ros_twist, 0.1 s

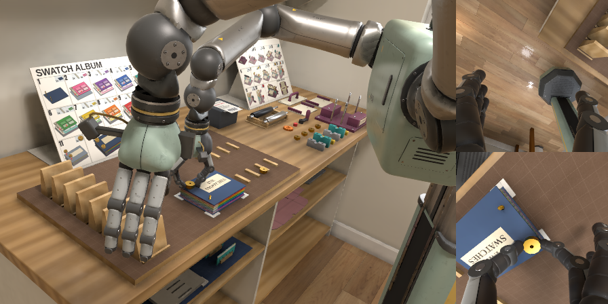R 521 -42 69, -1 1 -100, 86 50 0, 21, tips 0 -21 145, 23 89 139, 0 18 146, -23 88 140. L 494 404 269, 0 0 -100, 0 -100 0, 126, tips 0 76 145, 23 -74 147, 0 -74 147, -23 -74 147. Base. Camera 355 875 610, 8 -90 -43, -98 -16 14

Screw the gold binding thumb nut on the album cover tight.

right_twist: {linear: {x: 0.000, y: 0.000, z: 0.000}, angular: {x: 0.02, y: 0.00, z: 0.96}}
right_gripper: {position: 0.022}
right_thumb: {thumb_x: 0.000, thumb_y: -0.024, thumb_z: 0.000}
right_index: {index_x: 0.000, index_y: 0.000, index_z: 0.000}
right_middle: {middle_x: 0.000, middle_y: 0.000, middle_z: 0.000}
right_ring: {ring_x: 0.000, ring_y: 0.000, ring_z: 0.000}
left_twist: {linear: {x: 0.000, y: 0.000, z: 0.000}, angular: {x: 0.00, y: 0.00, z: 0.00}}
left_gripper: {position: 0.126}
left_thumb: {thumb_x: 0.000, thumb_y: 0.000, thumb_z: 0.000}
left_index: {index_x: 0.000, index_y: 0.000, index_z: 0.000}
left_middle: {middle_x: 0.000, middle_y: 0.000, middle_z: 0.000}
left_ring: {ring_x: 0.000, ring_y: 0.000, ring_z: 0.000}
cmd_vel: {linear: {x: 0.000, y: 0.000}, angular: {z: 0.00}}
